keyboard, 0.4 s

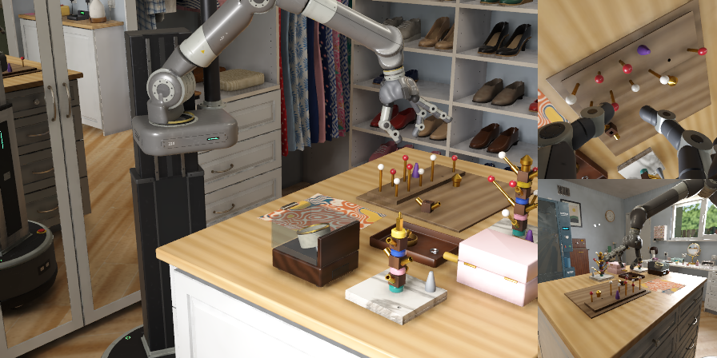R 400 633 2127, 24 97 0, 94 -23 25, 33, tips 0 -30 176, 30 124 157, 0 27 178, -30 125 157. Base. Camera 823, -1 34 94, 100 2 0

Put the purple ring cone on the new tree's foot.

> d10 f13 w16 k3 q16 j1 x1
